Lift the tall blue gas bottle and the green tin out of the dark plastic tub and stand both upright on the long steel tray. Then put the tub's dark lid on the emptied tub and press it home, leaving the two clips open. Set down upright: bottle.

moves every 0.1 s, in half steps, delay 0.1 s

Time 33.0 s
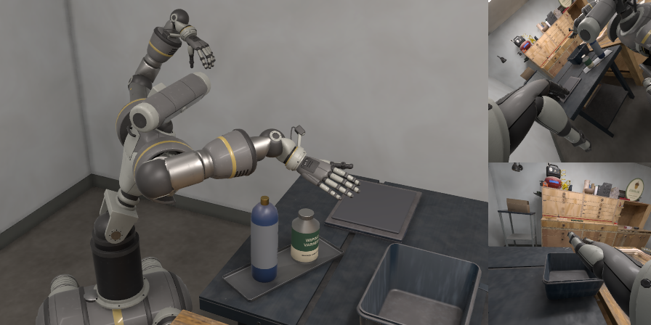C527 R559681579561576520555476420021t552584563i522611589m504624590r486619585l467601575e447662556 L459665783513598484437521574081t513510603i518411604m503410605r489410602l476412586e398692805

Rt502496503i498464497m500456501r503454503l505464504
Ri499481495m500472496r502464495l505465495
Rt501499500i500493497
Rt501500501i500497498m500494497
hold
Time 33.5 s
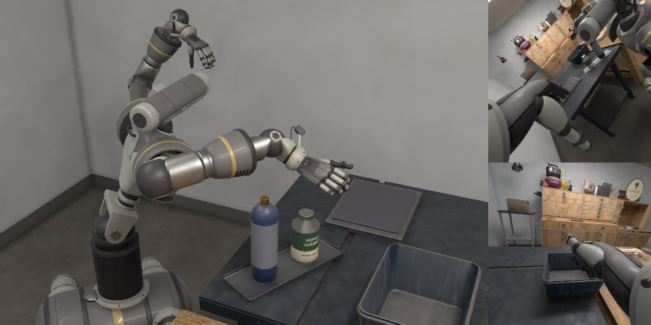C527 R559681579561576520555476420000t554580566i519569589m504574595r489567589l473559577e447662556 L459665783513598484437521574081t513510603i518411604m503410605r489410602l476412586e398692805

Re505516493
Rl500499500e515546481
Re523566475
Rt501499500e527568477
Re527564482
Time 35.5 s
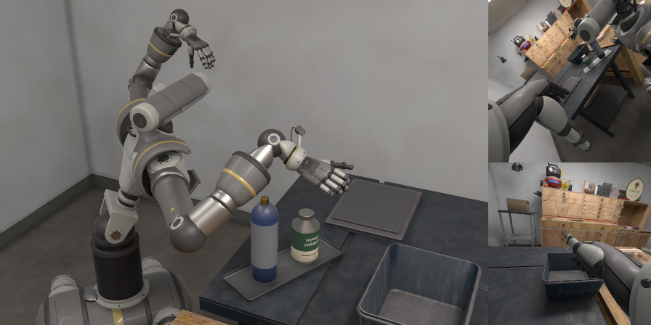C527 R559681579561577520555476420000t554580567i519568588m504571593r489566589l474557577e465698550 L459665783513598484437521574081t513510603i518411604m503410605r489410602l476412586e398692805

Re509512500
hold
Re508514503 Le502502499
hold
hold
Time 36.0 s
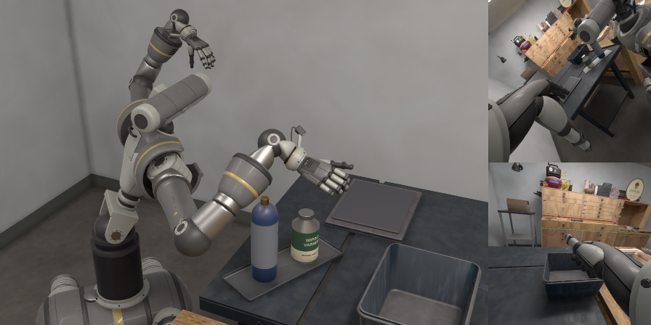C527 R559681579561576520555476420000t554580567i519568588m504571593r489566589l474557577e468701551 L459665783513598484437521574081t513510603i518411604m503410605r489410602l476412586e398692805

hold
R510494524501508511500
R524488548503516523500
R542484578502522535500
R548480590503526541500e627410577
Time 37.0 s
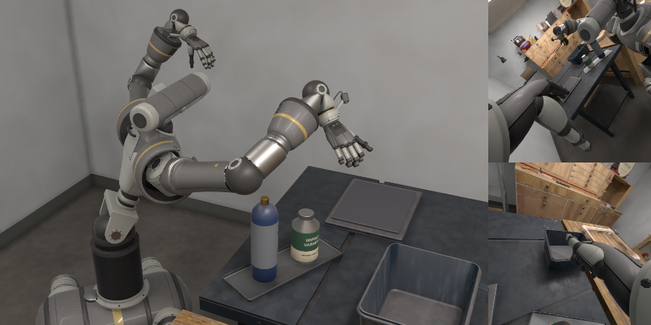C527 R573676607524597509534501406000t554580567i519568588m504571593r489566589l474557577e500671575 L459665783513598484437521574081t513510603i518411604m503410605r489410602l476412586e397692805

R553508583488514522500e549436623
R558528578472498503500e543478597
R560548570462484488500
R560560566458478479500
R559570564454474476500
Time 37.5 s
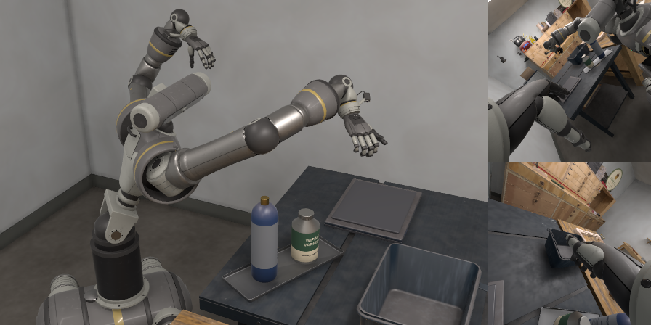C527 R587683627516598488531483407000t554580567i519568588m504571593r489566589l474557577e511657603 L459665783513598484437521574081t513510603i518411604m503410605r489410602l476412586e398692805

R561574563454474476500
R561578559454474476500
R561580554460474478500
R563582549476466488500
R566584541490458498500
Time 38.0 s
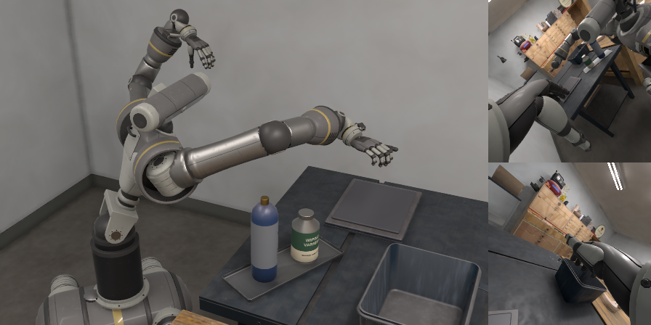C527 R604703643542581459544442431000t554580567i519567588m504571593r489566589l474557577e520665619 L459665783513598484437521574081t513510603i518411604m503410605r489410602l476412586e398692805

R566588534501454506500
R566592529507452510500
R568594528509452513500
R569594526509452513500
R568594528508450512500
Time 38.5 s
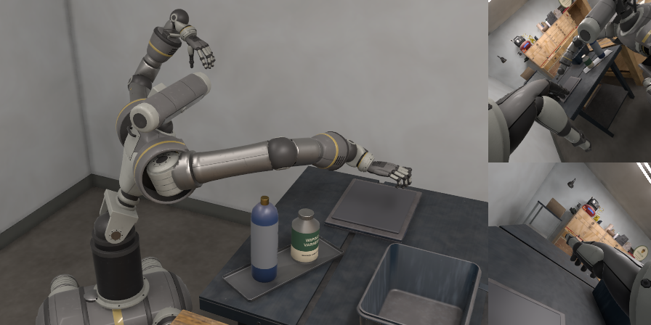C527 R623727653549585480573448455000t554580567i519567588m504571593r489566589l474557577e525679622 L459665783513598484437521574081t513510603i518411604m503410605r489410602l476412586e397692805

R567590526508452512500
R558576522507460510500
R547560517506468508500
R532538511506478504500
R521522505505486502500
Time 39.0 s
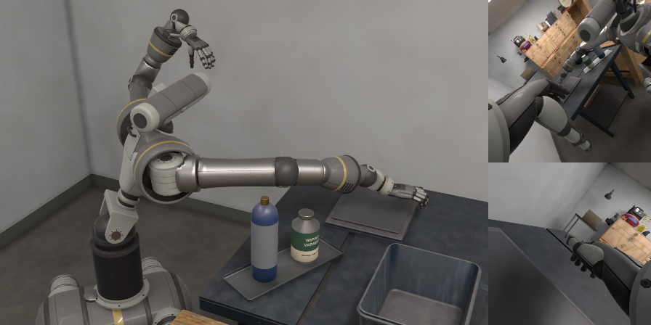C527 R637748660543590502589458483000t554580567i519567588m504571593r489566589l474557577e528697629 L459665783513598484437521574081t513510603i518411604m503410605r489410602l476412586e398692805

R511510504
R504504500500498500500
hold
hold
hold
R498528505
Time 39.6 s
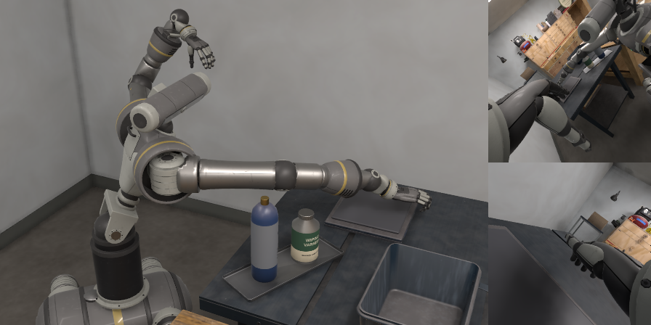C527 R639750661542590505590459487000t554580567i519567588m504571593r489566589l474557577e528703633 L459665783513598484437521574081t513510603i518411604m503410605r489410602l476412586e398692805

R495552512501502497500
R496558513501504497500
R496542509
R482522514e498506487
R470508515e502478461
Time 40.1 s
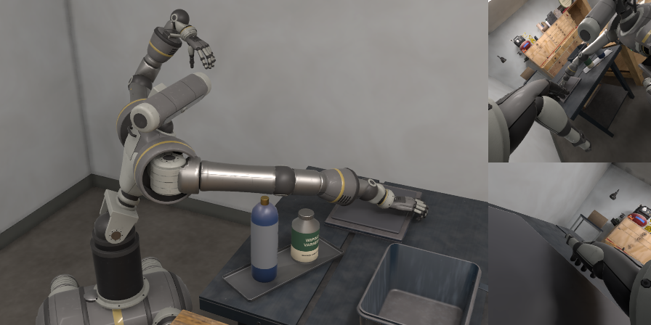C527 R638761663544590505589457485000t554580567i519567588m504571593r489566589l474557577e527710637 L459665783513598484437521574081t513510603i518411604m503410605r489410602l476412586e398692805

R455498521e504462451
R443500529500502500500e502464452
R438498533500504500500e501468462
R434500533500504500500
R432500534500506500500
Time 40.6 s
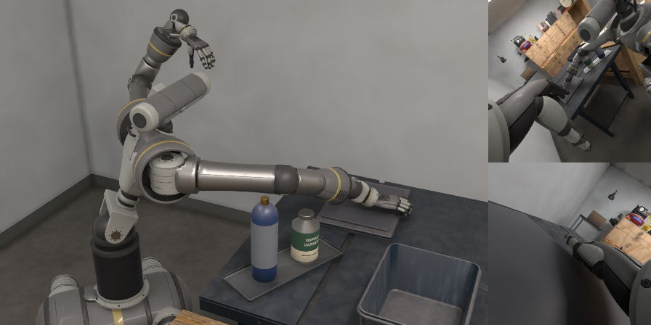C527 R624762670544590504589457483000t554580567i519568588m504571593r489566589l474558577e528701625 L459665783513598484437521574081t513510603i518411604m503410605r489410602l476412586e398692805

R431500537500506500500i500499500
R433500536500508500500
R433502536499508503500
R432502539499506503500l499500499
R432500539500506500500
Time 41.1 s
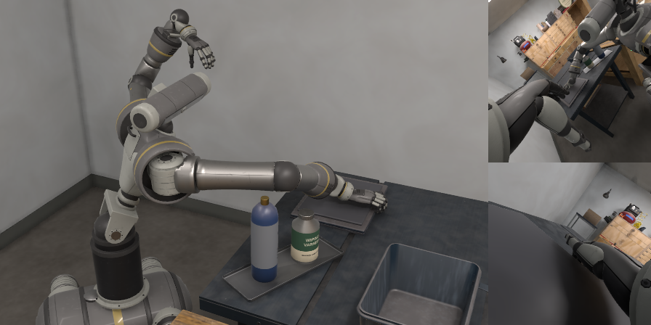C527 R607762678544590501587457478000t554580567i519567588m504571593r489566589l474558577e528698623 L459665783513598484437521574081t513510603i518411604m503410605r489410602l476412586e398692805

R431500537500508500500
R433500536500508500500
R435500535500508500500e501486529
R437500534498506501500l501499500e501484533
R444500531498504501500e500490527
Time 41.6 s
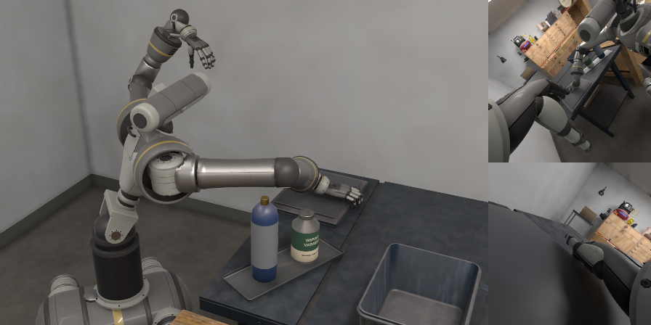C527 R589762688545589499586457472000t554580567i519567588m504571593r489566589l473558576e528696628 L459665783513598484437521574081t513510603i518411604m503410605r489410602l476412586e398692805

R454500524
R470500515500502500500
R486496507
R500480500
R509456495
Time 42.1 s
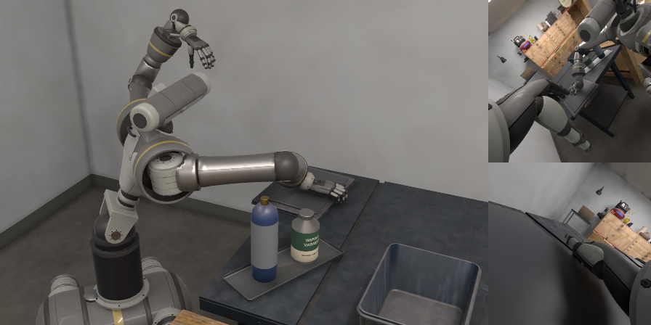C527 R579762693545589497585457470000t554580567i519567588m504571593r489566589l474557576e528694632 L459665783513598484437521574081t513510603i518411604m503410605r489410602l476412586e398692805

R511432495
R507418496
R504422498
R504434498
R502454499
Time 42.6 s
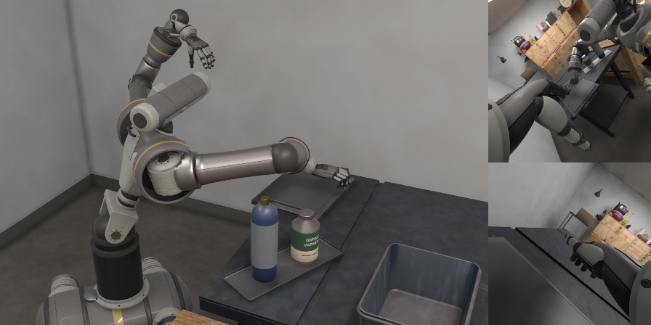C527 R580743692544590497585457470000t554580567i519567588m504571593r489566589l474557576e526683628 L459665783513598484437521574081t513510603i518411604m503410605r489410602l476412586e398692805

R500472500
R500486500
R500492500
hold
hold
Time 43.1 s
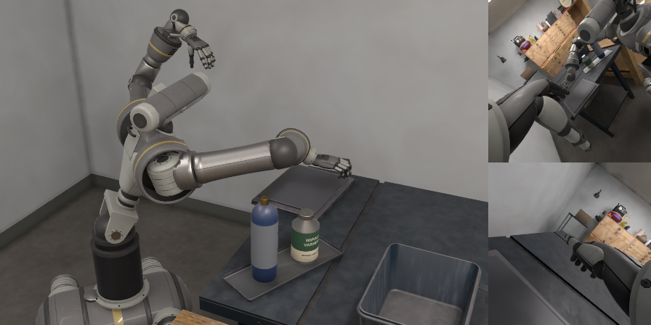C527 R581737692544590497585457470000t554580567i519567588m504571593r489566589l474557576e526681627 L459665783513598484437521574081t513510603i518411604m503410605r489410602l476412586e398692805

hold
Rt503498501i500502501
Rt515478511i500511506m500506502r500502501l500501501
Rt512447525i499527507m500516502r500513504l500508505
Rt488420530i499534502m500529501r500526504l501526507
Rt451411514i498529496m500528498r501535500l501540498
Rt450435500i499516495m500521495r501528497l501536491
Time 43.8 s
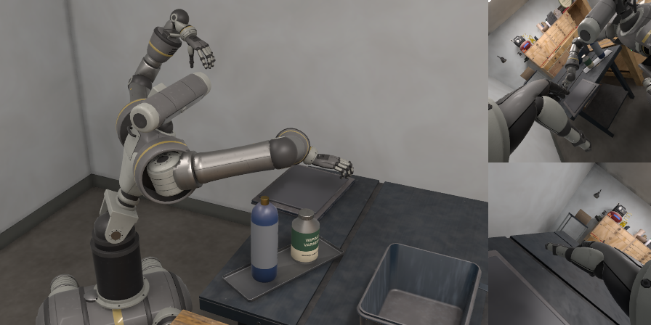C527 R581737692544590497585457470041t566535591i519592596m504586596r489578593l474567582e526681627 L459665783513598484437521574081t513510603i518411604m503410605r489410602l476412586e398692805

Rt464463489i499508496m500513495r501517495l501522487
Rt485486491i500504498r500510496l500508493
Rt495495496m500504499r500506497l500504495
Rt501498499
Rt502499499
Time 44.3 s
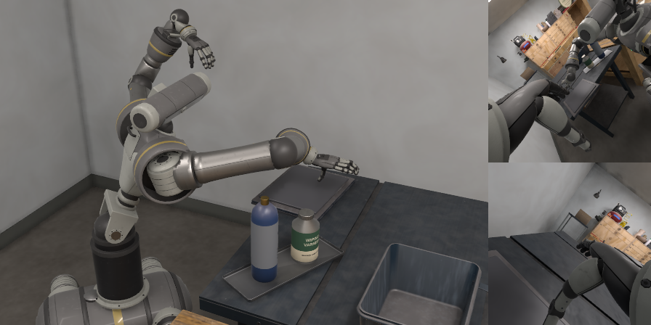C527 R581737692544590497585457470081t514469590i518610589m504610591r489610589l474603572e526681627 L459665783513598484437521574081t513510603i518411604m503410605r489410602l476412586e398692805

R498494501503502501500t498502501i500498502m500498502r500497502l501497503
R488472504512508496500t497505504i500494505m500494505r500493505l502494506
R476446510523516493500t497509506i500491507m500491507r500490507l502492508
R463418515535524489500t499511508i500489508m500490508r500489508l501492507
R453400517543530487500i500489508m500489508r500489508l500492506
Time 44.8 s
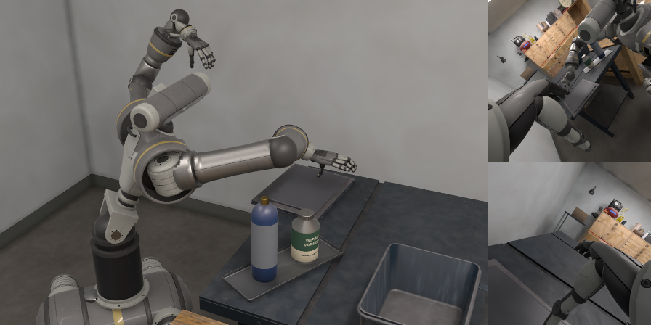C527 R578731693547588502582458461081t513473593i518605594m504606595r489605592l476598578e525679626 L459665783513598484437521574081t513510603i518411604m503410605r489410602l476412586e398692805

R447396520546532488500i500489507m500489507r500489507l500493505e488460511
R445402524546532488500t500504502i500489506m500488505r500489505l500493504e482444522
R437418530545532486500t500505503i500488505m500488503r500489503l500494504e477436534
R428438539547530487500t500507504i500488503m500488502r500489501l500493503e473436545
R417460549547528487500t500508503i500490501m500490500r500489500e468436557
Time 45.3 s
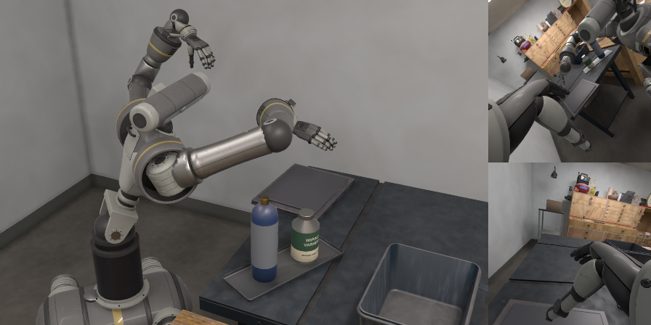C527 R564705700560577522561474425081t513483600i518589604m504588605r490588602l477583588e521667630 L459665783513598484437521574081t513510603i518411604m503410605r489410602l476412586e397692805

R407480556546524488500t500508503i500491500m500495500r500496500l499498501e467446568
R400496564546522490500t500509502i500497500m500495500r500496500l500498501e467460577
R398506565548524489500t500509501i500497500m500495500r500496500l500497501e474480581
R399510562548524489500t500506500r500496500e471488584
R407516556548524489500t500504500e468494583
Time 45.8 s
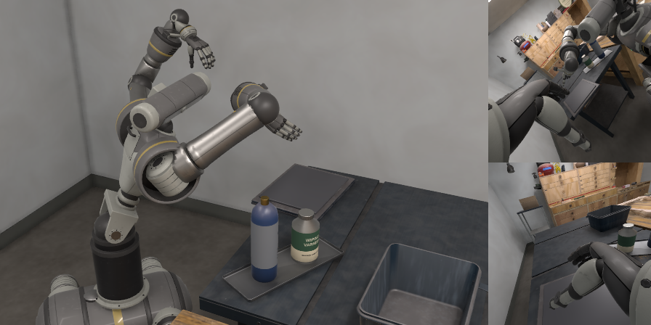C527 R539699715574556536540506409068t513496605i517577606m504577605r490577602l477578591e513654649 L459665783513598484437521574081t513510603i518411604m503410605r489410602l476412586e397692805

R420524545548526489500t500505500e479512573
R435538531548528489500t500507501i500498500m500498500e497540564
R458556515548530489500t501521500i500490500m500494500e506550551
R475566499547532487500t500501500i501500500m500501500e508548538
R481568489547534487500i500502500l500499501e508546529
